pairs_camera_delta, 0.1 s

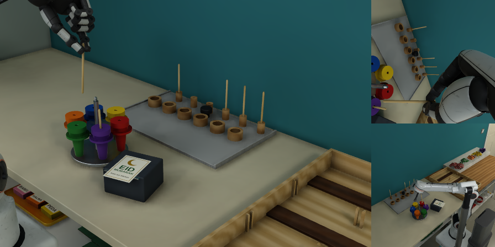R -273 -207 1416, 50 87 0, 58 -34 74, 0, tips 21 53 177, 23 75 178, 9 63 95, -14 59 84, -31 58 76. Base. Camera 779, 0 -90 -44

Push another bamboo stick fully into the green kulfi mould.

position x=-22 y=+23 z=-8 rotation rx=+2.8 ry=+5.8 rz=-0.4 thumb thumb_x=+1 thumb_y=+5 thumb_z=-2 index index_x=+1 index_y=-5 index_z=-2 middle middle_x=+0 middle_y=+0 middle_z=+0 ring ring_x=+0 ring_y=+0 ring_z=+0 little little_x=+1 little_y=+0 little_z=+0 | base forward=+0 left=+0 turn_left=+0.0
